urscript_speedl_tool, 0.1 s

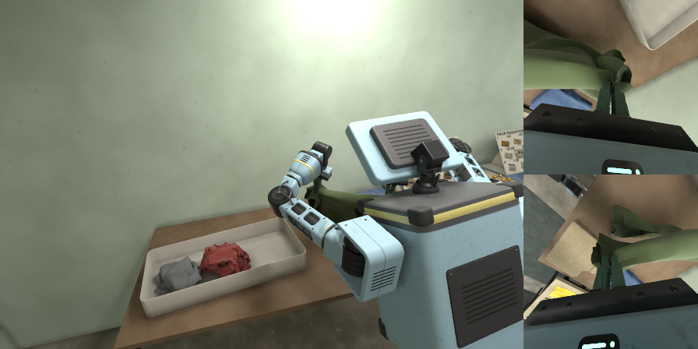R 492 566 950, -2 99 10, -94 -5 34, 4. L 218 568 1109, -5 96 28, -81 -20 55, 5. Base. Camera 906, -4 40 92, 100 9 0

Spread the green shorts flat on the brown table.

speedl(in_tool([-0.116, 0.006, -0.040, -0.04, -0.24, -0.49]), a=5) # right
rq_move(255) # right
speedl(in_tool([0.033, -0.005, -0.072, -0.07, -0.09, -0.51]), a=5) # left
rq_move(244) # left
set_base([0.000, 0.000, 0.00])
